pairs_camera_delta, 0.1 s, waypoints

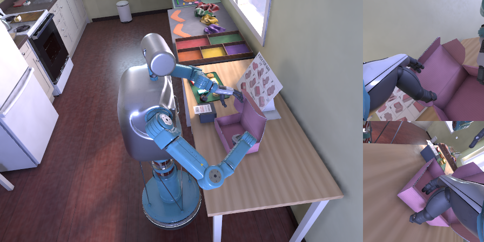R 322 158 1371, 24 67 70, -23 -66 71, 74, tips 15 2 125, 21 90 126, 4 94 126. L 288 -101 1371, 46 65 60, -88 27 39, 79, tips 15 -4 125, 21 -100 126, 4 -96 126. Base. Camera 1166, -9 -71 -70

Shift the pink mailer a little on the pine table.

R: position x=-1 y=-1 z=+1 rotation rx=-0.4 ry=+0.1 rz=+0.0 grip=-8 thumb thumb_x=+0 thumb_y=+3 thumb_z=+0 index index_x=+0 index_y=-5 index_z=+0 middle middle_x=+0 middle_y=-6 middle_z=+0 | L: position x=-37 y=+14 z=+89 rotation rx=+3.3 ry=+4.3 rz=+17.6 grip=+8 thumb thumb_x=+0 thumb_y=+7 thumb_z=+0 index index_x=+0 index_y=-1 index_z=+0 middle middle_x=+0 middle_y=+0 middle_z=+0 | base forward=+0 left=+0 turn_left=+0.0
